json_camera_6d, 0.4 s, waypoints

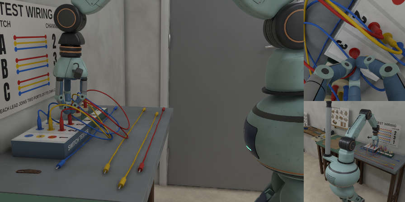R -235 21 899, -6 97 22, -100 -7 4, 0, tips 0 -5 148, 9 5 147, -6 4 148. Base. Camera 308, 0 -98 -22
{"arm": {"position": [-0.235, 0.021, 0.899], "rotation": [-0.051, 0.217, -0.975, -0.997, -0.071, 0.036], "gripper": 0.000, "thumb": [0.000, -0.005, 0.148], "index": [0.009, 0.005, 0.147], "middle": [-0.006, 0.004, 0.148]}, "base": [0.000, 0.000, 0.000]}

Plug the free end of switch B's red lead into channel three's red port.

{"arm": {"position": [-0.234, 0.030, 0.900], "rotation": [-0.051, 0.217, -0.975, -0.997, -0.070, 0.036], "gripper": 0.001, "thumb": [0.000, -0.012, 0.147], "index": [0.011, 0.006, 0.145], "middle": [-0.010, 0.006, 0.146]}, "base": [0.000, 0.000, 0.000]}
